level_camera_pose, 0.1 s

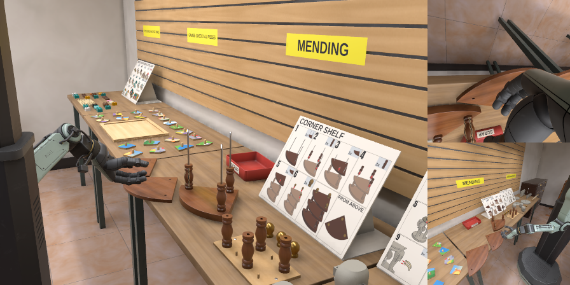R -232 471 1260, 97 12 20, -22 79 57, 49, tips 19 22 148, 31 90 150, 8 90 150, -13 49 80. Base. Camera 576, 0 29 96, 100 0 0
R442618565597512520478579557049t500500500i500500500m500500500r500500500 B500500500

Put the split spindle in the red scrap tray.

R444617564598518510480572566049
